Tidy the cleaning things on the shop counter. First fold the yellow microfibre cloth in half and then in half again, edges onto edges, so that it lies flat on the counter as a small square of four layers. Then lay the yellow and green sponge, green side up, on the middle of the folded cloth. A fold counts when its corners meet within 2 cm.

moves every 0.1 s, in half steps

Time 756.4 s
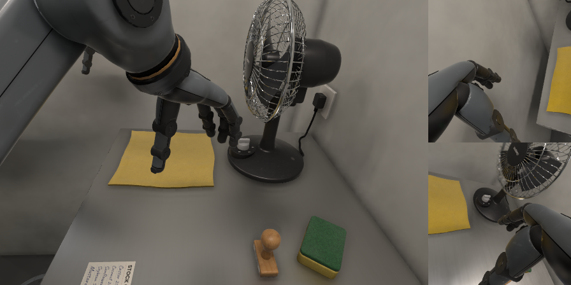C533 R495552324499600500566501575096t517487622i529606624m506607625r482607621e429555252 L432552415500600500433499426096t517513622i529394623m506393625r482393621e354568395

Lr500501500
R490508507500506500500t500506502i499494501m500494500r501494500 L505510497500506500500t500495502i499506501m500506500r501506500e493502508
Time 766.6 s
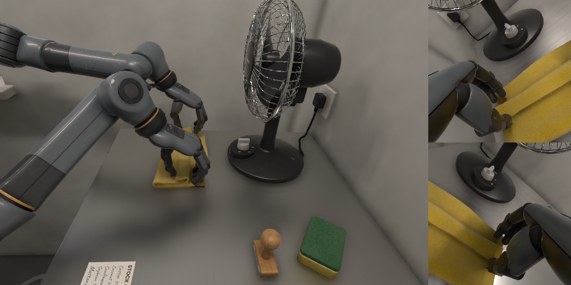C533 R489593358501600500600499505034t517521624i526572624m506572625r485572621e411582293 L487593408501600500400501495030t517476623i526430625m506430624r485430621e372542410

R512498501500498487500 L512500501502500486500
R519498502502500477500 L519498502502500477500
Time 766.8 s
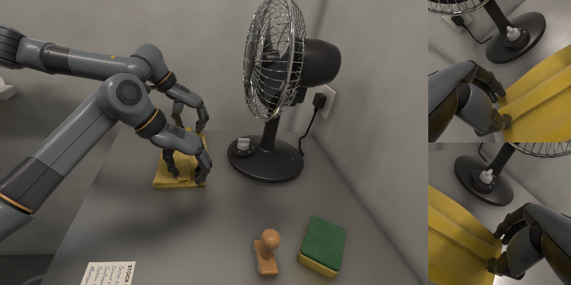C533 R491593358507600500600493506034t517521623i526572624m506572625r485572621e411582292 L489593408507600500400507495030t517476623i526430625m506430624r485430621e371543410

R525498501501500472500e499498471 L526496502501500472500
R528496501502500470500e501496472 L528496501502500470500
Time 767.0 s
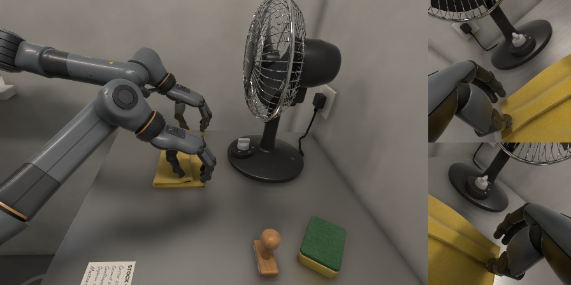C533 R493593358516599500599484506034t517521623i526572624m506572625r485572621e411581289 L491593408515599501401515495030t517476623i526430625m506430624r485430621e370545410

R528490501503500471500e502496479 L527492500501500472500
R523484502502498477500 L525482501502500477500
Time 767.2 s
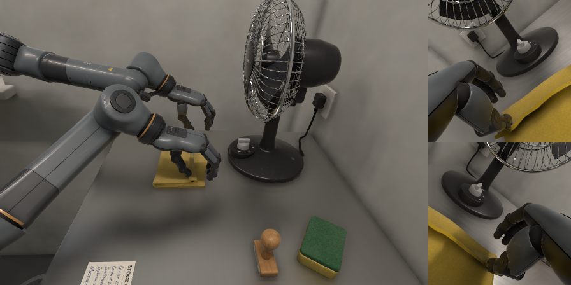C533 R497591358528596502596472506034t517521623i526572624m506572625r485572621e411581286 L495591408528596502404528495030t517476623i526430625m506430624r485430621e369547409

R514472502498486487500 L515454503
R505464502497472499500 L504428507498500501500
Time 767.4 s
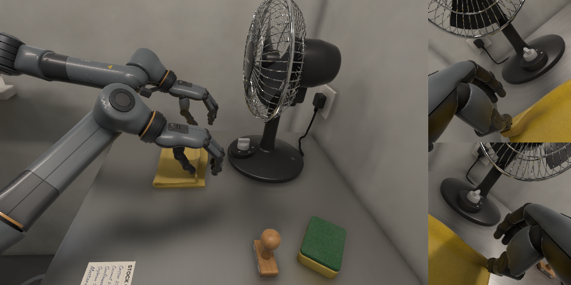C533 R499589358531595502594469510034t517521623i526572624m506572625r485572621e412580284 L497587408531595502405531495030t517476623i526430625m506430624r485430621e369547410

R496466502496458505500 L497410515497500513500
R492472502492450506500 L495404521499500521500
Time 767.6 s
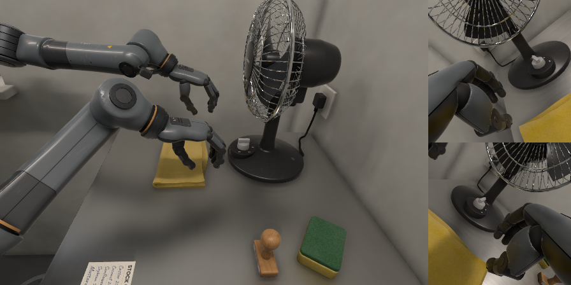C533 R499585359529595505592470525034t517521623i526572624m506572625r485572621e415579280 L496578410527596501404527495030t517476623i526430625m506430624r485430621e370542413

R490478503492448506500 L494404532500500522500
R488480506493448508500 L492408542498500523500
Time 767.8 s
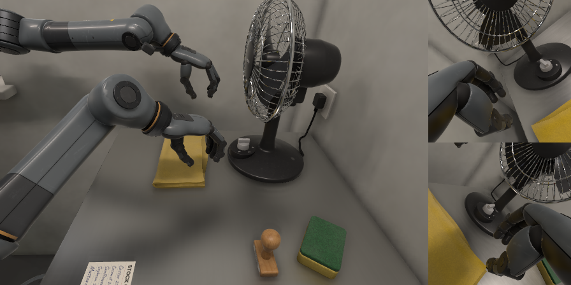C533 R497582359524597508584475548034t517521623i526572624m506572625r485572621e418576275 L495565415517599501402517494030t517476623i526430625m506430624r485430621e373534415

R484482508493448508500 L487418554498500521500
R480484508492448506500e538462456 L483432563499500521500
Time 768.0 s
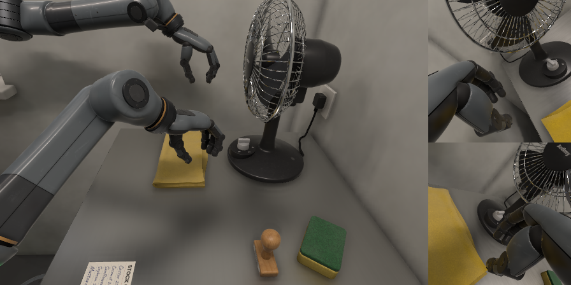C533 R495581360520598510573479565034t517521623i526572624m506572625r485572621e422573271 L493556421509600500401509494030t517476623i526430625m506430624r485430621e376526415

R478488509492448506500 L483456563500500518500
R478492509493450508500 L486476552498500514500
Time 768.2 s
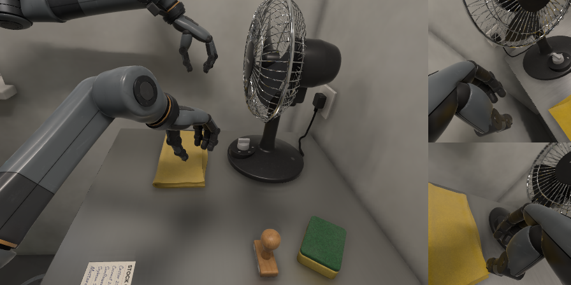C533 R493580361517598510563481575034t517521623i526572624m506572625r485572621e426568266 L492553426504600500400504495030t517476623i526430625m506430624r485430621e378519415

R479496507493450508500 L491490531
R480500508493448508500 L499496512501500502500
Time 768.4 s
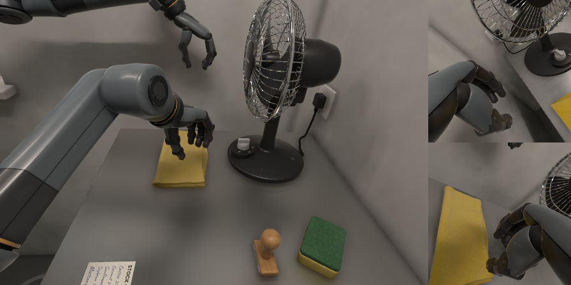C533 R490579362511599510543486589034t517521623i526572624m506572625r485572621e430564264 L491551430500600499400500495030t517476623i526430625m506430624r485430621e379516414

R480504508493448508500 L499502503
R480508508493448508500
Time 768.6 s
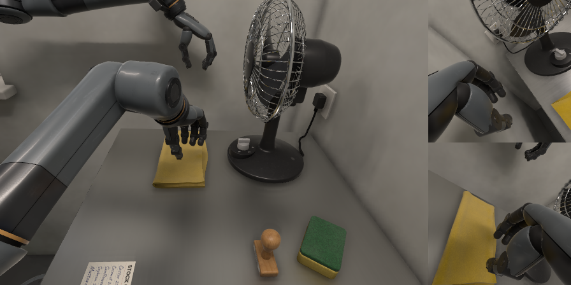C533 R488580363508599509530489595034t517521623i526572624m506572625r485572621e434560262 L491551430500600500400500495030t517476623i526430625m506430624r485430621e379516414

R484516508491448509500
R490518507492452506500
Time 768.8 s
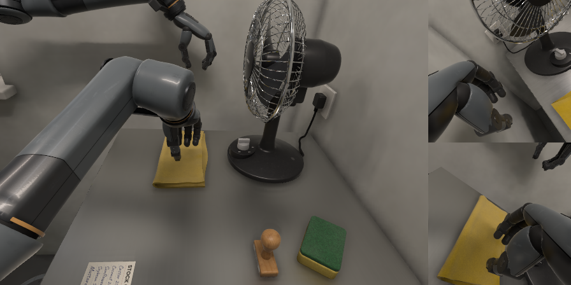C533 R485582364502600506506493600034t517521623i526572624m506572625r485572621e439557263 L491551430500600500400500495030t517476623i526430625m506430624r485430621e379516414

R495514503496468505500
hold
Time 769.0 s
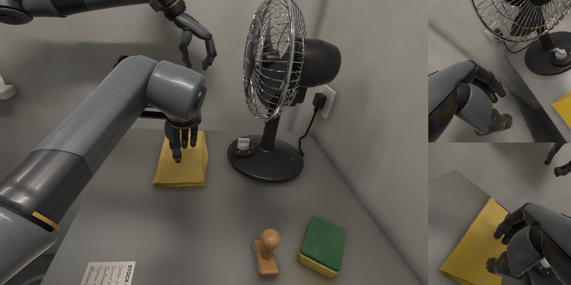C533 R485583364500600505496495600034t517521623i526572624m506572625r485572621e442556264 L491552431500600500400500495030t517476623i526430625m506430624r485430621e379516414

hold
hold
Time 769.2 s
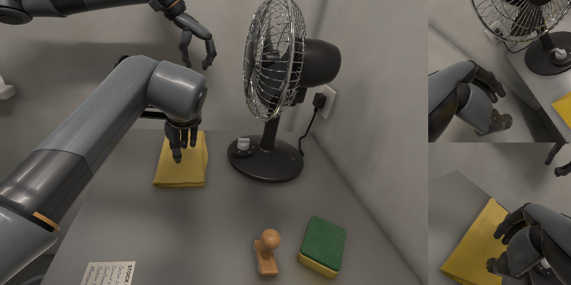C533 R485583364500600506497494600034t517521623i526572624m506572625r485572621e442556264 L491552430500600500400500495030t517476623i526430625m506430624r485430621e379516414

L500498500
R502502499
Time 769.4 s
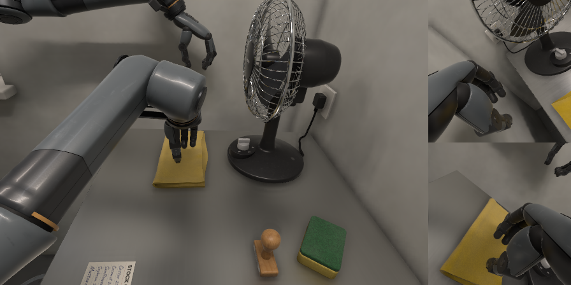C533 R485583364500600506497494600034t517521623i526572624m506572625r485572621e442556264 L491551431500600500400500495030t517476623i526430625m506430624r485430621e379516414

R504518491
R504536482
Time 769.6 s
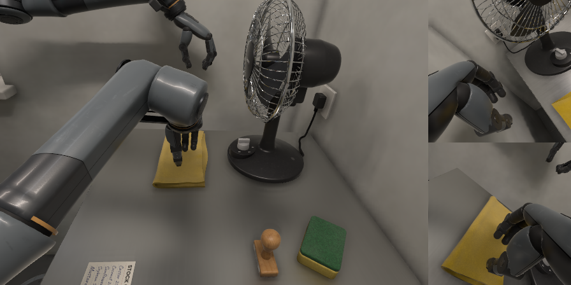C533 R486586363500600505497495600034t517521623i526572624m506572625r485572621e441556264 L491552431500600500400500495030t517476623i526430625m506430624r485430621e379516414

R504542482500498500500
R502540486
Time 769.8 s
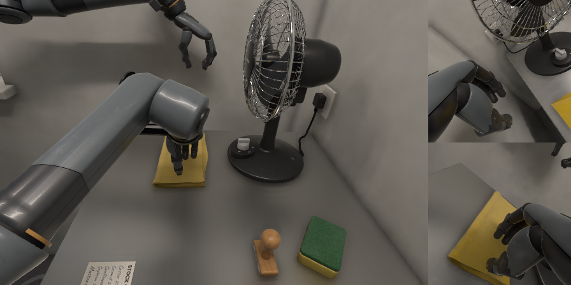C533 R486589361500600505496495600034t517521623i526572624m506572625r485572621e439557263 L491551430500600500400500495030t517476623i526430625m506430624r485430621e379516414

R501534493
R501530497
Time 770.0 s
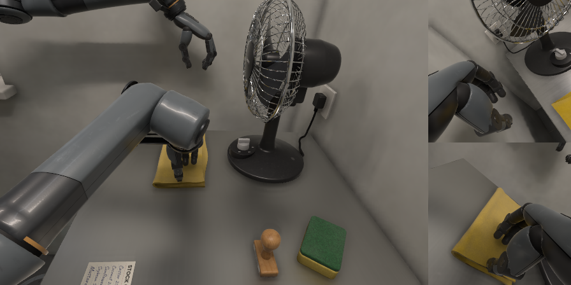C533 R486594360500600506496494600034t517521623i526572624m506572625r485572621e438557262 L491551430500600500400500495030t517476623i526430625m506430624r485430621e379516414

R499524498
R499516498
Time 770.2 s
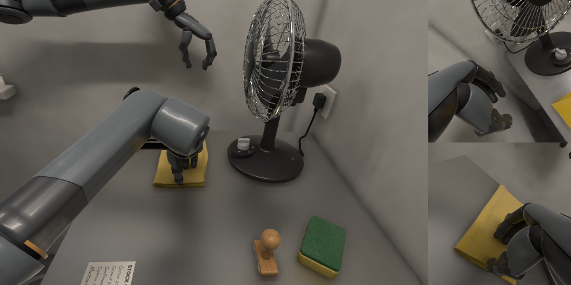C533 R486596360500600506496494600034t517521623i526572624m506572625r485572621e437558262 L491551431500600500400500495030t517476623i526430625m506430624r485430621e379516414

R500508500
hold
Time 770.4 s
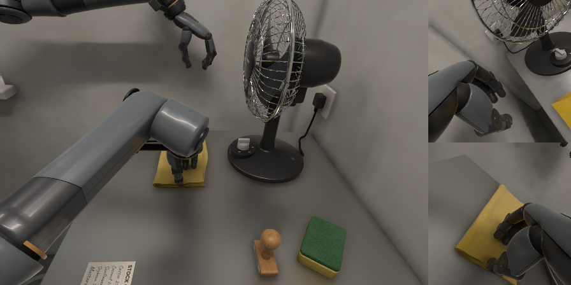C533 R486596360500600506496494600034t517522623i526572624m506572625r485572621e437558263 L491551430500600500400500495030t517476623i526430625m506430624r485430621e379516414

hold
hold
Rt500504500i500496500m500495500r500496500
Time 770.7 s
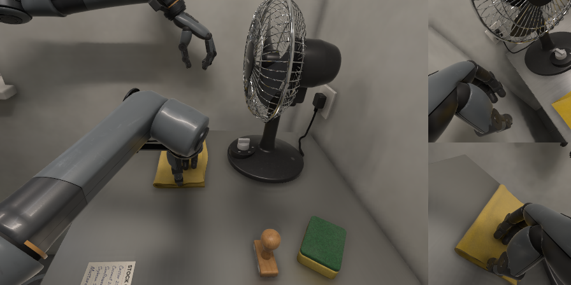C533 R486596360500600505496495600034t517522623i526572624m506572625r485572621e437558263 L491551430500600500400500495030t517476623i526430625m506430624r485430621e379516414

hold
Ri500496500m500495500r500496500
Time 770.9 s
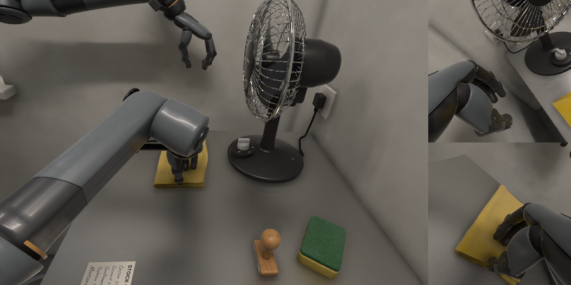C533 R486596360500600505496495600028t517524623i525569624m506568625r485569621e437558263 L491551430500600500400500495030t517476623i526430625m506430624r485430621e379516414

Rt500504500i500496500m500494500r500496500
Ri500496500m500494500r500496500
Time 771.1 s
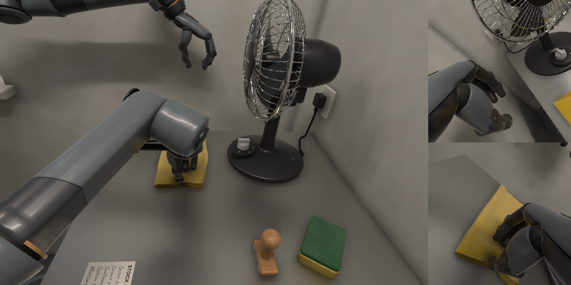C533 R486596360500600505496495600023t517526623i525566624m506565625r486566621e437558263 L491551430500600500400500495030t517476623i526430625m506430624r485430621e379516414

Rt500504500i500496500m500494499r500496500
Rt500504500i500496500m500494499r500496500
